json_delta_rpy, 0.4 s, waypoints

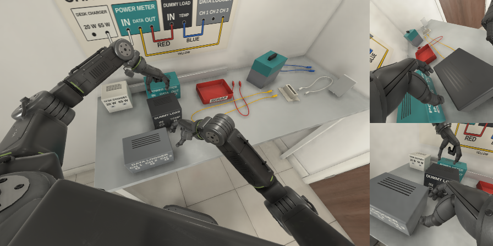R 382 123 90, -30 44 -85, 83 56 0, 52, tips 13 7 104, 20 71 106, 5 72 105, -8 34 56, -18 33 50. L 573 256 134, -10 -7 -99, -55 84 0, 61, tips 13 -3 104, 20 -76 105, 5 -76 105, -8 -34 56, -18 -33 50. Base. Head 14 54. Camera 124 20 569, 56 14 -81, 25 -97 0

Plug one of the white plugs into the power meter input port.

{"right": {"position": {"x": -10.9, "y": 2.3, "z": -30.0}, "rotation": {"roll": -0.1, "pitch": -0.5, "yaw": -0.2}, "thumb": {"thumb_x": 0.1, "thumb_y": -0.7, "thumb_z": 0.1}, "index": {"index_x": 0.0, "index_y": 0.7, "index_z": 0.0}, "middle": {"middle_x": 0.0, "middle_y": 0.9, "middle_z": 0.2}, "ring": {"ring_x": -0.4, "ring_y": 0.4, "ring_z": 0.2}, "little": {"little_x": -0.4, "little_y": -1.0, "little_z": 0.4}}, "left": {"position": {"x": -4.8, "y": -1.2, "z": -25.0}, "rotation": {"roll": 0.1, "pitch": 0.2, "yaw": 0.3}, "thumb": {"thumb_x": 0.1, "thumb_y": 0.4, "thumb_z": -0.1}, "index": {"index_x": 0.0, "index_y": -0.2, "index_z": 0.0}, "middle": {"middle_x": 0.0, "middle_y": -0.2, "middle_z": 0.0}, "ring": {"ring_x": 0.0, "ring_y": 0.0, "ring_z": 0.4}, "little": {"little_x": -0.2, "little_y": 0.0, "little_z": -0.1}}, "base": {"forward": -0.1, "left": 0.4, "turn_left": 0.0}, "head": {"pan": 0.3, "tilt": -0.9}}
